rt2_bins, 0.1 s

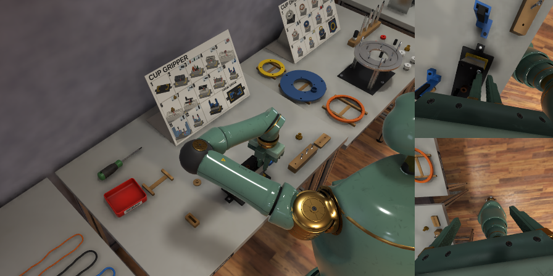R 326 -359 234, 0 0 -100, -77 -64 0, 110. L 397 211 102, -3 1 -100, -80 -60 1, 11. Base. Camera -324 598 1184, 62 -17 -76, -26 -97 0

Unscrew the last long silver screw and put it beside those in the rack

0 128 128 128 128 128 128 0 128 128 128 127 128 86 223 128 128 128
